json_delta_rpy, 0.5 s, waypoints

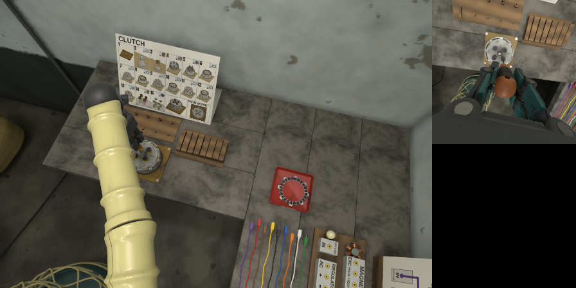R 769 -181 270, 2 -2 -100, 2 -100 2, 31. Base. Camera 543 -580 1071, 37 17 -91, 41 -91 0

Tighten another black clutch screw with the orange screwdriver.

{"arm": {"position": {"x": 2.4, "y": 1.5, "z": -2.4}, "rotation": {"roll": -0.3, "pitch": 0.4, "yaw": -58.8}, "grip": 0.00}, "base": {"forward": 0.0, "left": 0.1, "turn_left": 0.0}}
